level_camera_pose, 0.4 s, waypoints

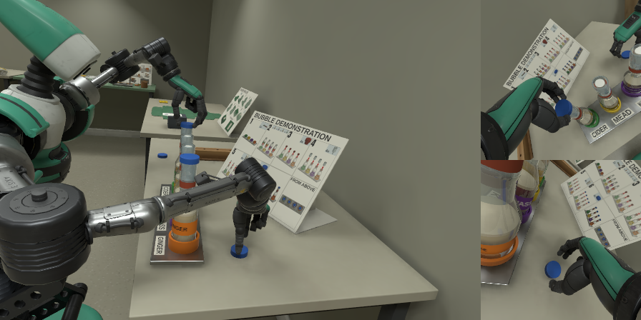R 48 393 634, 0 100 0, 11 0 99, 56, tips 15 11 124, 24 82 126, 6 83 125, -10 40 66, -21 39 60. L -137 189 919, 0 100 -1, -100 0 -6, 32, tips 15 -22 124, 25 -69 125, 5 -70 125, -10 -43 56, -22 -41 51. Base. Camera 1231, 4 30 95, 99 -12 0
R512598409500600500511500599056t500500500i500500500m500500500r500500500l500500500 L466547480500600499400500494032t500500500i500500500m500500500r500500500l500500500 B500500500

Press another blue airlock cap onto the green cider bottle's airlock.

Rr500500499 L466552480500600499400500494017t504462485i497518495m500520491r500501500l501501501
